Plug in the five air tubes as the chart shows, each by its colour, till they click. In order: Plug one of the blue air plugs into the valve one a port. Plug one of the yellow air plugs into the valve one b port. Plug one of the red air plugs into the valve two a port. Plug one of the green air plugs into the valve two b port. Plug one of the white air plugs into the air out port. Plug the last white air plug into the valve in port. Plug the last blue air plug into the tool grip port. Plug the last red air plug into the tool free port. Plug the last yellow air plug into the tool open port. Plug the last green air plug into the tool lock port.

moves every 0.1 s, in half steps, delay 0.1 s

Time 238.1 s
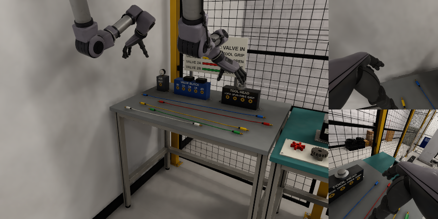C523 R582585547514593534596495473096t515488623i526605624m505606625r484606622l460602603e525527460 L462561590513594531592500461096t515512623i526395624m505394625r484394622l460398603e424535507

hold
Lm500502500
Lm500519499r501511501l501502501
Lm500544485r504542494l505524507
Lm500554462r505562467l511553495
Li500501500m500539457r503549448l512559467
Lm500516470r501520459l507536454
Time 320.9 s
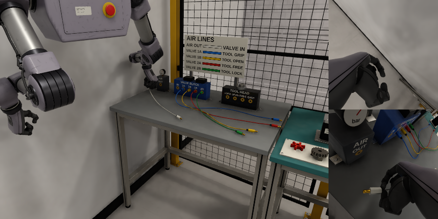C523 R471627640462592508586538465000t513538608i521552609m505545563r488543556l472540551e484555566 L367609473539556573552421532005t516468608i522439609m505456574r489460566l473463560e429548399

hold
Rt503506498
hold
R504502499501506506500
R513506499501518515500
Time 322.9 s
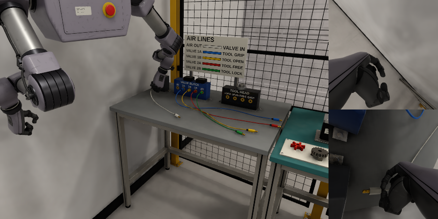C523 R479628646437559552508570429000t513538608i521552610m505545563r488543556l472541551e509543565 L367609473539556573552421532005t516468608i522439609m505456574r489460566l473463560e429548399

Rt503506498i500494497
hold
hold
R506500508502494500500
R512500517502492498500
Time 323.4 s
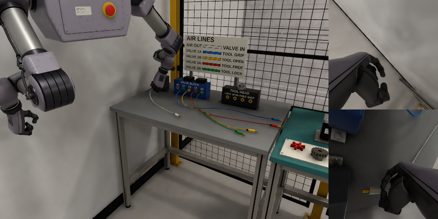C523 R479628646438559552507570429000t514538609i521552610m505545563r488543556l472541551e509543566 L367609473539556573552421532005t516468608i522439609m505456574r489460566l473463560e429548399

R514498522
R512500519500498500500
R511500515
R509500512
R508500510
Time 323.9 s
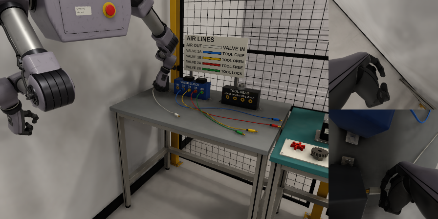C523 R482627651436558550510571430000t514538609i521552610m505545563r488543556l472541551e502542571 L367609473539556573552421532005t516468608i522439609m505456574r489460566l473463560e429548399

R504502509
R505502507
R505500507500500498500
R505500505508494492500
R505500505515486487500
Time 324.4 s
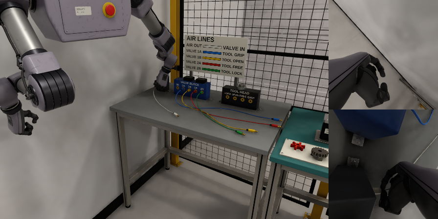C523 R483628652436558550511571431000t514538609i521552611m505545563r488543556l472541551e500542573 L367609473539556573552421532005t516468608i522439609m505456574r489460566l473463560e429548399

R505500503520482484500t503508496i500492495
R505496507520482484500t503509495i499491494
R506494510520484486500t503510495i499490494
R509492512519484488500t503511495i499489493
R509494512512490491500t503512494i499488492
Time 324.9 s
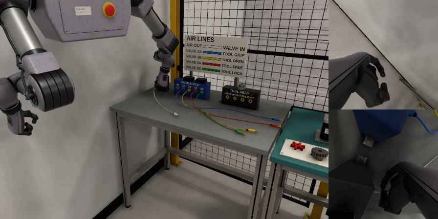C523 R484628653436558550530579446000t514539609i521552610m505545563r488543556l472541551e506544567 L367609473539556573552421532005t516468608i522439609m505456574r489460566l473463560e429548399

R511492515
R510488519t504512493i499487491
R514484522
R512482521
R510484521
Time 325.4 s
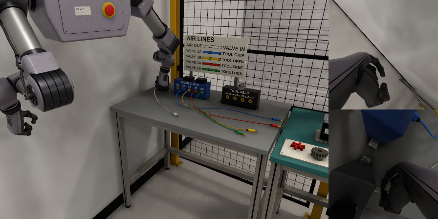C523 R485627654436559550534580450000t514539608i521553611m505545563r488543556l472541551e506543568 L366609472539556573552421532005t516468608i522439609m505456574r489460566l473463560e429548399

R508488518
R508494520
R508498518
R511498515
R516494512
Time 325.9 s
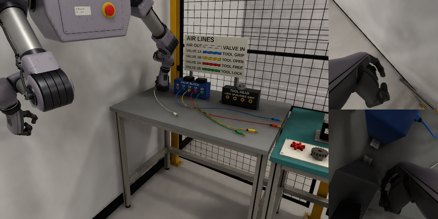C523 R485628655436559550533580449000t514539608i521553610m505545563r488543556l472541551e504544569 L366609472539556573552421533005t516468608i522439609m505456574r489460566l473463560e429548399

R518490512
R516484512
R514482511
R506490508
R500498502
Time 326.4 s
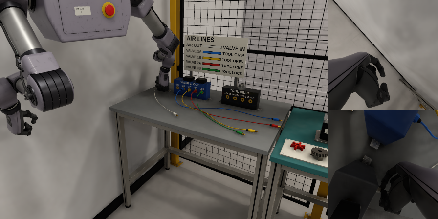C523 R485627654436558550534580450000t514539609i521553611m505545563r488543556l472541551e506544568 L366609472539556573552421532005t516468608i522439609m505456574r489460566l473463560e429548399

R497500495
R494500490
R494500490
hold
hold
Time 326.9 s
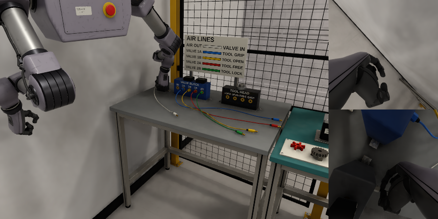C523 R485627654437558551534580451000t516539609i521553611m505545563r488543556l472541551e507544566 L367609473539555573552421532005t516468608i522439609m505456574r489460566l473463560e429548399

R498502498
R502500498t501508495i499492493m500499503r500499502l500499502
R511488488t500500498i500501497m500499506r500499505l500499504
R518470473498498500500t500494500i501507499m500498508r500497507l501497506
R510444457498490498500t501493500i501507499m500499508r500499506l500499505
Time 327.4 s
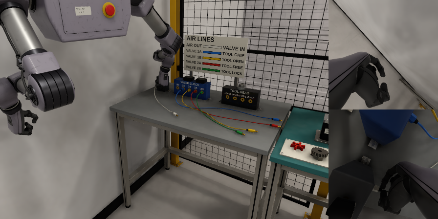C523 R487624651436559550534580450000t515538608i522555608m505543569r488542560l473539555e513541564 L367609473539556573552421532005t516468608i522439609m505456574r489460566l473463560e429548399

R490430444499482496500t500494501m500500506r500499505l500499504
R468446425495476495500l500499503
R456472408493470494500r500499502l500499502
R452490405497466495500
R453494409499462496500
